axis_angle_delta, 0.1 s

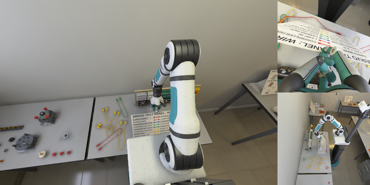R 395 -28 1064, -47 1 -88, 54 80 -27, 14, tips 0 31 89, 7 -5 146, -1 -8 126, -4 3 144, 16 5 106. Base. Camera 16 176 1876, 59 -9 -80, -14 -99 0

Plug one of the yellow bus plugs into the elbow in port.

position: -0.2 0.0 -0.1; gripper: 2.6; thumb: 0.0 -0.3 1.1; index: -1.3 0.6 -0.8; middle: -1.1 -0.8 -1.8; ring: 1.6 -1.2 -1.5; little: 0.4 0.2 -1.2
base: 0.0 0.0 0.0
